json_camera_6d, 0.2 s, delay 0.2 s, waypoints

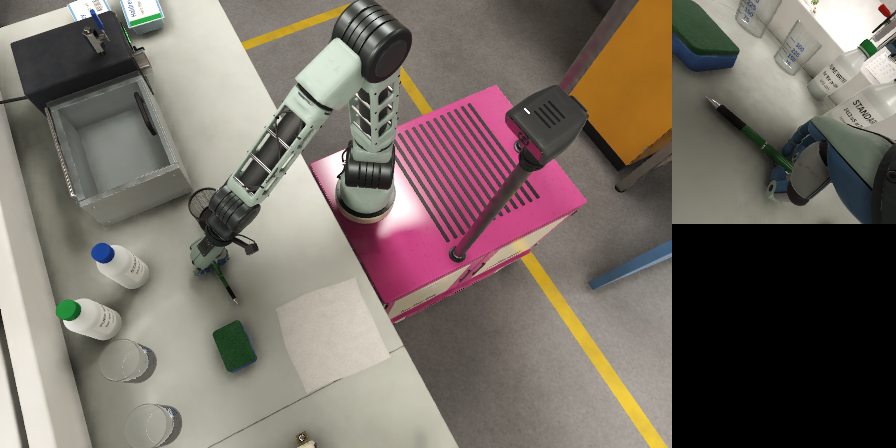R -289 102 1072, -1 38 92, -82 53 -22, 10, tips 15 23 90, 15 54 92, 6 36 62, -8 34 55, -18 33 50. Camera 1027, 1 -39 -92
{"arm": {"position": [-0.289, 0.102, 1.072], "rotation": [0.571, 0.760, -0.312, -0.821, 0.525, -0.223], "gripper": 0.010, "thumb": [0.015, 0.023, 0.090], "index": [0.015, 0.054, 0.092], "middle": [0.006, 0.036, 0.062], "ring": [-0.008, 0.034, 0.055], "little": [-0.018, 0.033, 0.050]}}

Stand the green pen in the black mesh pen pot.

{"arm": {"position": [-0.289, 0.102, 1.072], "rotation": [0.563, 0.765, -0.314, -0.826, 0.518, -0.222], "gripper": 0.002, "thumb": [0.015, 0.027, 0.090], "index": [0.016, 0.046, 0.092], "middle": [0.006, 0.036, 0.062], "ring": [-0.009, 0.034, 0.055], "little": [-0.018, 0.033, 0.050]}}
